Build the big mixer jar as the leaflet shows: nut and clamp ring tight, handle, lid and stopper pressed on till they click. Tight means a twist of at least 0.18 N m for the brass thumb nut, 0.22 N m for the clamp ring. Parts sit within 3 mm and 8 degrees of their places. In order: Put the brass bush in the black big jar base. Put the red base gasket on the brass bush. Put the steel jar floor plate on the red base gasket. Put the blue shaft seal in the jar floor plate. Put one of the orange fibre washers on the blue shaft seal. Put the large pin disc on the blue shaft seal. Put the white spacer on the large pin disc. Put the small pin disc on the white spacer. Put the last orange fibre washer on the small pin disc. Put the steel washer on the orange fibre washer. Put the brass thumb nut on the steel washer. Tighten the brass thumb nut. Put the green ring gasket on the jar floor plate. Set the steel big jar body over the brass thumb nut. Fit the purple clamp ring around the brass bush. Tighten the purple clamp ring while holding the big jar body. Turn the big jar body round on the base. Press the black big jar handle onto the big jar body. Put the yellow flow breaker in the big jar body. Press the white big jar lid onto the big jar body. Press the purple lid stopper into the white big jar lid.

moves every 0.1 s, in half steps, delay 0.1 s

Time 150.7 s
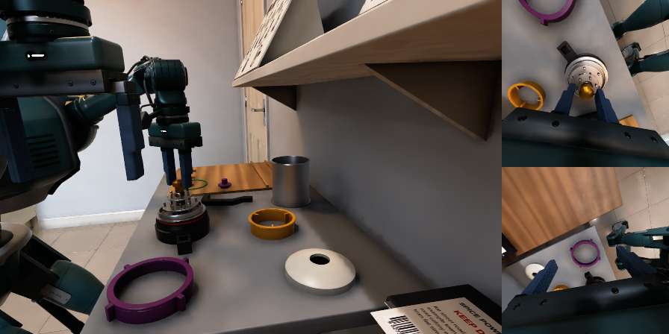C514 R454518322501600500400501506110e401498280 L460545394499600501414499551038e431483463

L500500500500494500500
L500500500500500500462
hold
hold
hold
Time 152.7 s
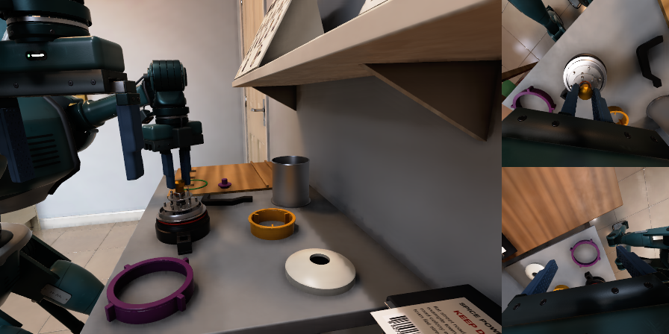C514 R454518322501600500400501506110e401498280 L459545394499600501579500562025e434493464

L502502498498608500500
L502502498498610500500
L500502498500610500500
L500502498500610500500
L500502498500608500500
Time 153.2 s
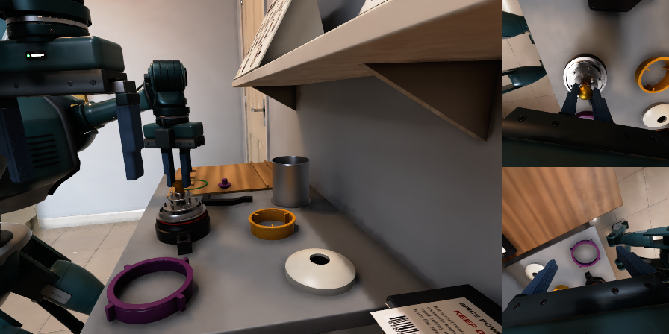C514 R454518322501600500400501506110e401498280 L459545394500600501593501464025e435497465

L500502498500608500500
L500502498500608500500
L500502498500608500500
L500502500500608500500
L500502500500608500500
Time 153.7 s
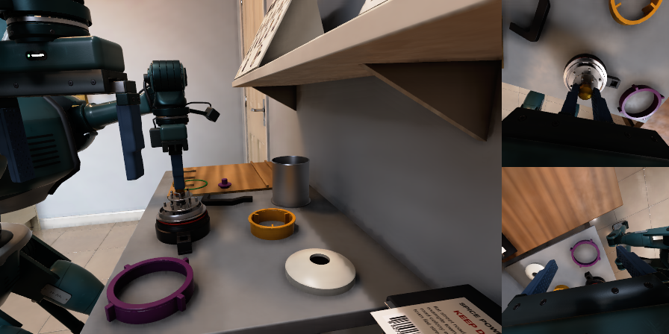C514 R454518322501600500400501506110e401497280 L459545394500600501516501401025e436500464

L500502500500608500500
L500502500500606500500
L500502500500574500500
L500502500500530500500
hold
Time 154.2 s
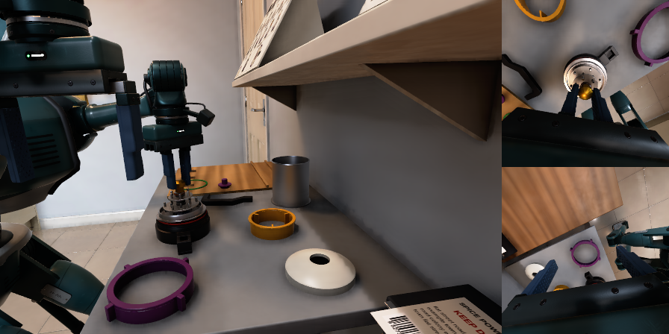C514 R454518322501600500400501506110e401498280 L459545394500600500430500428025e436502464

hold
L500502500500500500515
L500502500500500500513
hold
hold
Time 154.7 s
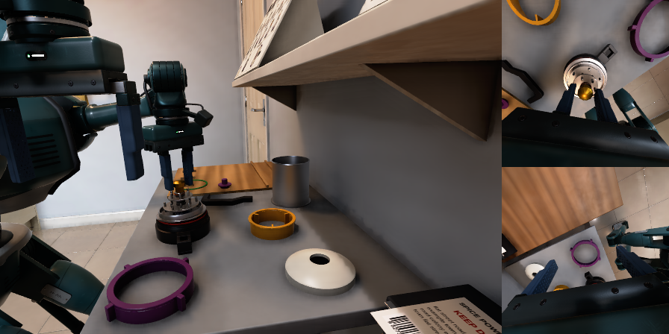C514 R454518322501600500400501506110e401498280 L459545394500600500428500430035e437502464

L500498500500494500500
L500498500500480500500
L500498500500460500500
L500500500500432500500
L500500500500408502500
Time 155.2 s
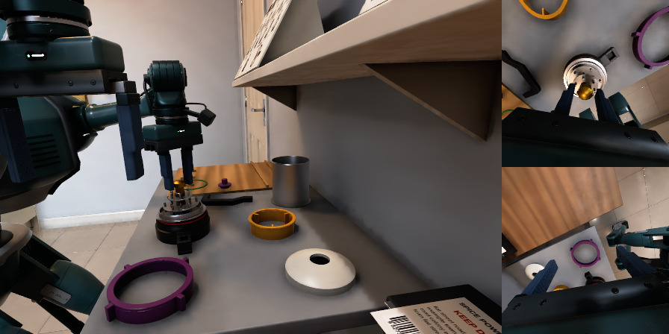C514 R454518322501600500400501506110e401498280 L459545394500600500440500420038e436502464

L500500500500400502500
L500500500500398500500
L500500500500398500500
L500500500500398500500
L500500500500398500500
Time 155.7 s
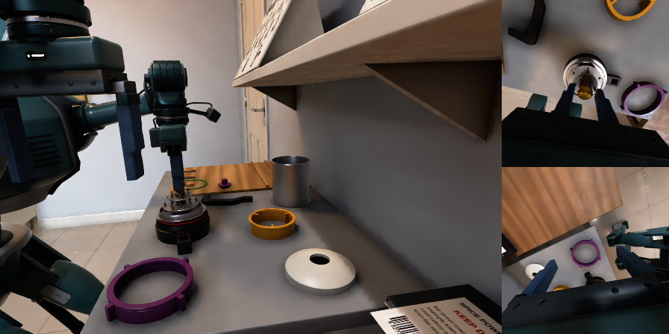C514 R454518322501600500400501506110e401497280 L459545394499600501529501404038e436500464

L500500500500400500500
L500500500500400500500e496482500
L500500500500398500500
L500498500500398500500
L500500500500398500500
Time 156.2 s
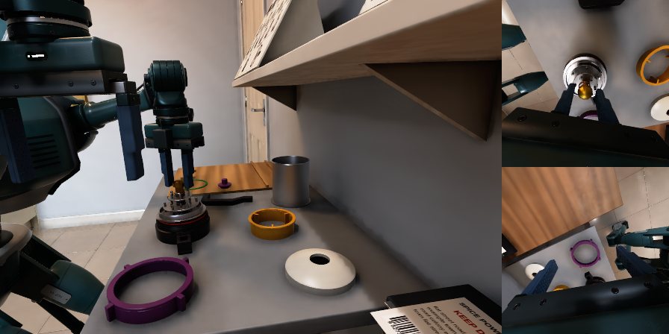C514 R454518322501600500400501506110e401498280 L459545394499600501596501471038e435496465

L502500500500398500500
L500500500500398500500
L500500500500398500500
L500500500500400500500
L500500500500400500500
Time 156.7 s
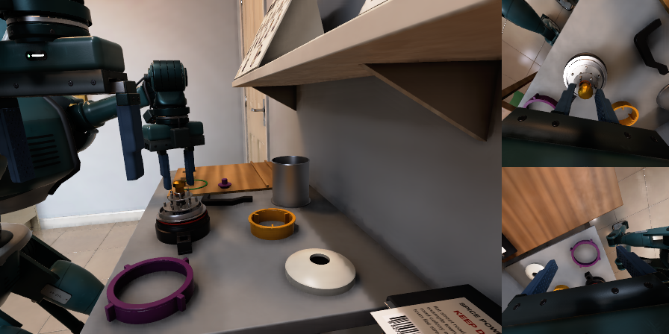C514 R454518322501600500400501506110e401498280 L459545394499600500577500564038e434493464

L500500500500398500500
L500500500500398500500
L500500500500398500500
L500500500500398500500
L500500500500400500500
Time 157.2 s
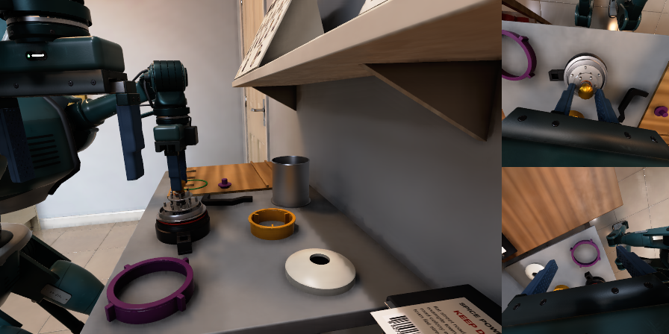C514 R454518322501600500400501506110e401498280 L460545394500600500490500600038e433489464

L500500500500400500500
L500498500500398500500e490474492
L498500500500398500500
L500500500500412500500
L500500500500450500500
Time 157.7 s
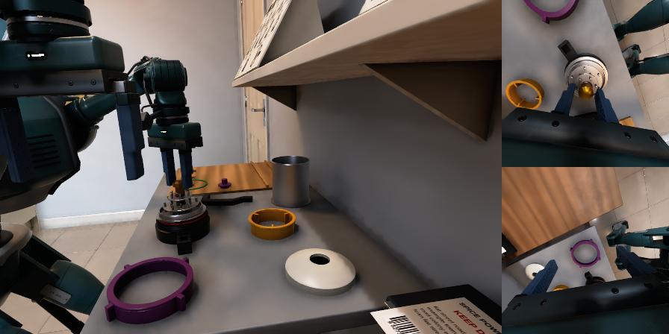C514 R454518322501600500400501506110e401498280 L459545394500600501412500547038e431483463

hold
hold
L500500500500500500462
hold
hold
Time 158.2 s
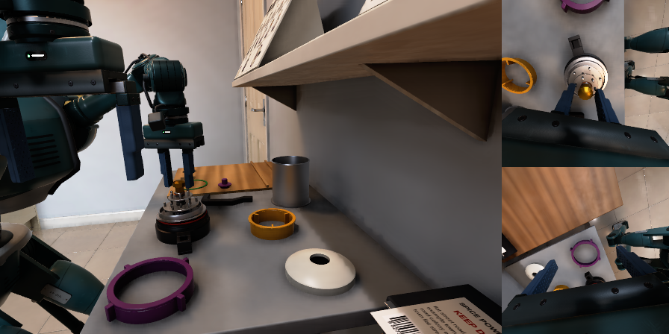C514 R454518322501600500400501506110e401498280 L459545394500600501404500527035e430482462

hold
hold
hold
L502500500500506500500
L502502500500520500500
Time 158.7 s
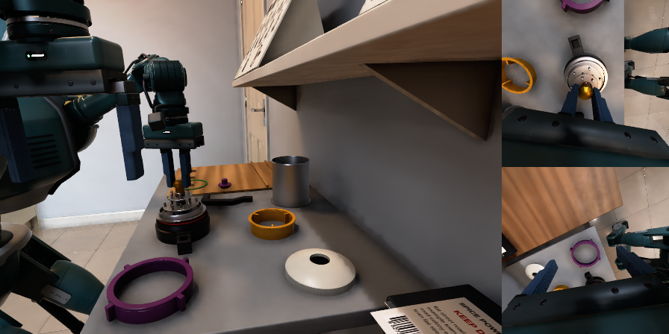C514 R454518322501600500400501506110e401498280 L459545394500600501404500527025e430482462

L500504500500540500500
L500504500500570500500
L502504500500592502500
L502504500500602502500
L502504500500594500500
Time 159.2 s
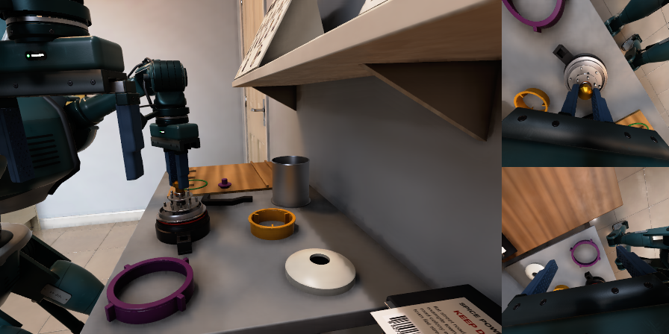C514 R454518322501600500400501506110e401498280 L459545394499600501435499576025e431485463

L500502498500568498500
L500502498500546500500
L500502498500538500500
L500502498500536500500
L500502498500536500500
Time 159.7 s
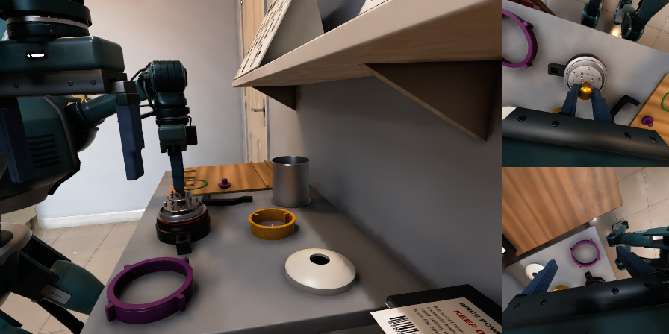C514 R454518322501600500400501506110e401498280 L460545394500600501484499599025e433488464

L500502500500536500500
L500500500500492500500
hold
hold
hold
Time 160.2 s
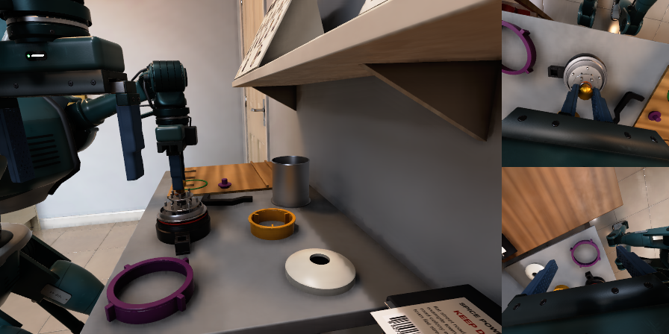C514 R454518322501600500400501506110e401498280 L460545394500600501491499600025e433489464

hold
L500500500500500500515
L500500500500500500513
hold
hold
L500500500500496500500
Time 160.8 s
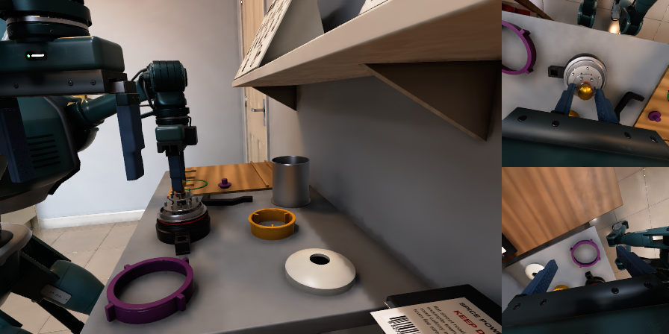C514 R454518322501600500400501506110e401498280 L459545394500600501491499600038e433489464

L500498500500482500500
L500498500500466500500
L500498500500446500500
L500500500500428500500
L500500500500422500500
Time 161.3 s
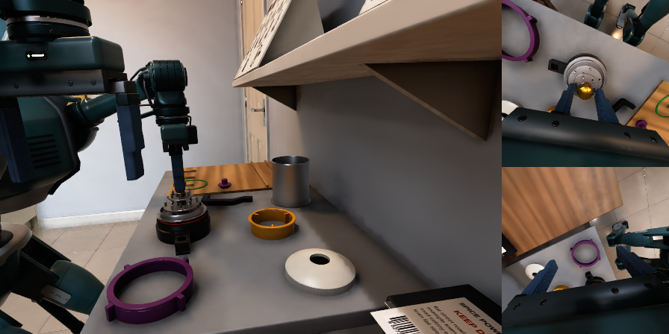C514 R454518322501600500400501506110e401498280 L459545394499600501466499594038e432487464

L500500500500422500500
L500500500500422500500
L500500500500430500500
L500500500500458500500
hold
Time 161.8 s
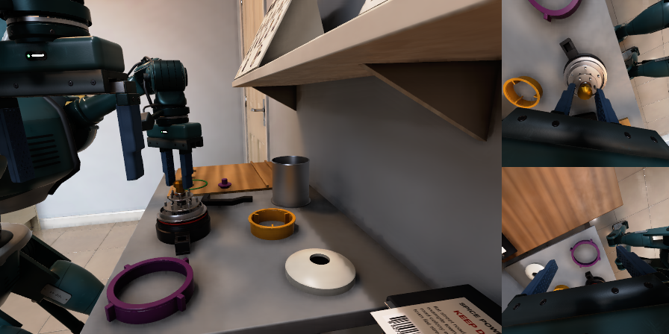C514 R454518322501600500400501506110e401498280 L459545394499600501412499547038e431484463

hold
L500500500500500500462
hold
hold
hold
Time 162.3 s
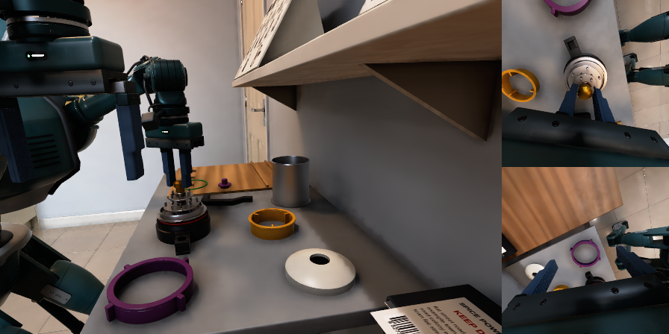C514 R454518322501600500400501506110e401498280 L460545394500600501409499541026e431483463

L500500500500504500500
L500502500500518500500
L500504500500538500500
L500504500500570500500
L500504500500588500500
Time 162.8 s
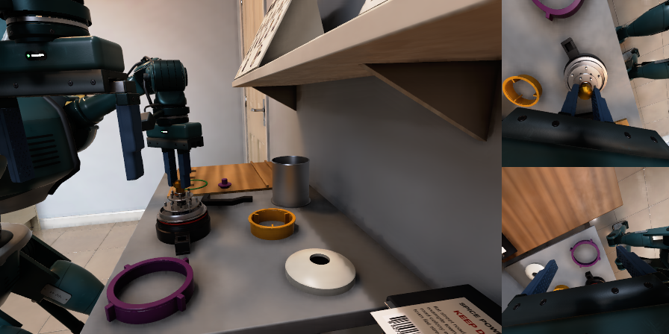C514 R454518322501600500400501506110e401498280 L460545394500600501416499554025e431484463

L500500500500468500500
hold
hold
hold
hold
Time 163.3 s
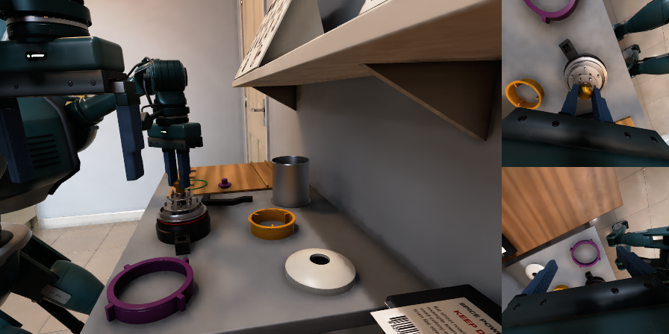C514 R454518322501600500400501506110e401498280 L460545394500600501417499556025e431484463

L500500500500500500514
L500500500500500500513
hold
hold
hold
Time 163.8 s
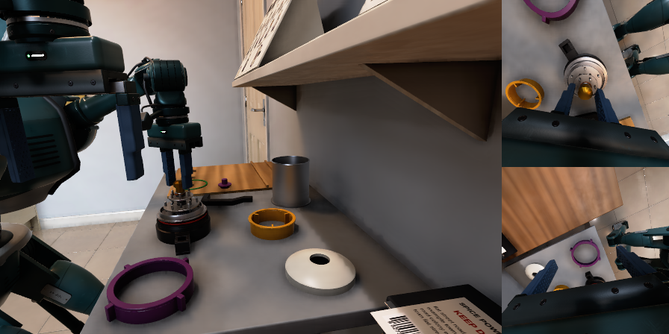C514 R454518322501600500400501506110e401498280 L459545394500600501417499556038e431484463

hold
L500498500500500500462
hold
L500500500
hold
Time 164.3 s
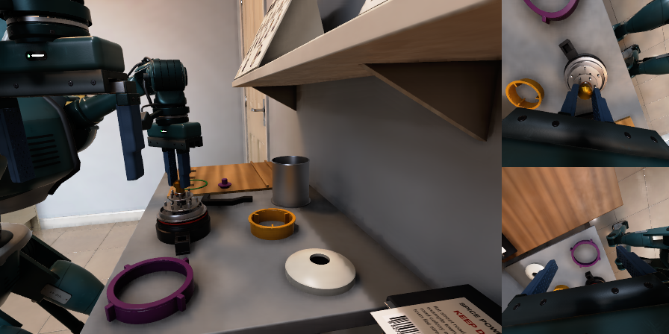C514 R454518322501600500400501506110e401498280 L460545394500600501417499556025e431484463

L500502500500508500500
L500504500500522500500
L500504500500544500500
L500504500500576500500
L500500500500492500500
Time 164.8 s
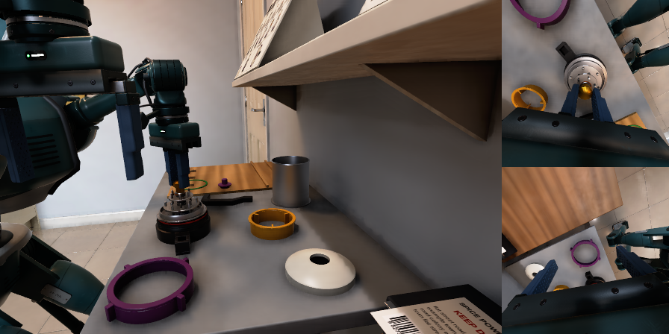C514 R454518322501600500400501506110e401498280 L459545394500600501428499569025e432485463

hold
hold
hold
hold
L500500500500500500514
